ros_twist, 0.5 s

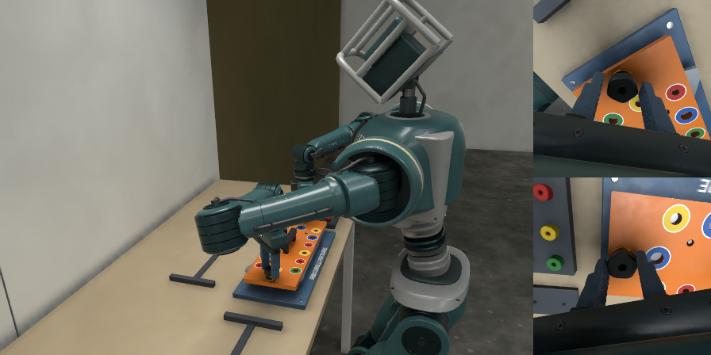R 368 -211 88, -1 1 -100, -45 89 1, 33. L 323 152 87, 0 1 -100, 80 -60 0, 44. Base. Camera -129 1049 699, 42 -84 -34, -90 -44 -4

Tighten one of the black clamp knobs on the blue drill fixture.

right_twist: {linear: {x: 0.000, y: 0.000, z: 0.000}, angular: {x: 0.00, y: 0.00, z: 0.00}}
right_gripper: {position: 0.019}
left_twist: {linear: {x: 0.000, y: 0.000, z: 0.000}, angular: {x: 0.00, y: 0.00, z: 0.00}}
left_gripper: {position: 0.019}
cmd_vel: {linear: {x: 0.000, y: 0.000}, angular: {z: 0.000}}
